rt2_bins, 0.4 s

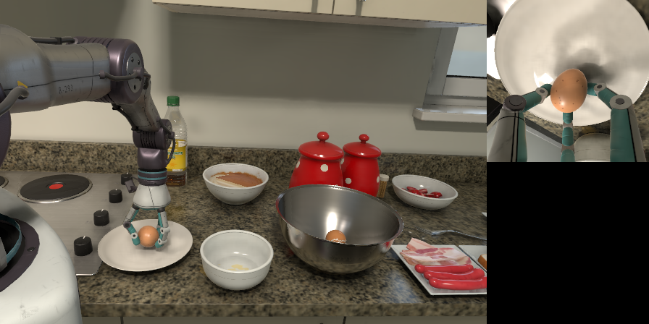R 419 265 34, -11 -9 -99, 86 -51 -6, 44, tips 0 -30 124, 28 16 123, -22 12 122. Camera 55 -292 458, 71 61 -35, 66 -75 6

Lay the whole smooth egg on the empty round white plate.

0 128 127 124 128 128 128 194 128 128 128 128 128 128 128 128 128
